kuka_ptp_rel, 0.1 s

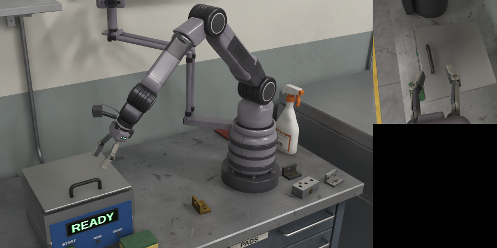R joints 31 39 91 -44 28 44, 458 -352 278, 22 -52 -83, -67 -70 26, 42. Camera 1498 133 919, -88 -21 -43, -24 97 1

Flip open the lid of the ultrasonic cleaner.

PTP_REL {A1 0.07, A2 2.12, A3 -2.39, A4 0.53, A5 0.54, A6 -0.30}
GRIP(39.6)
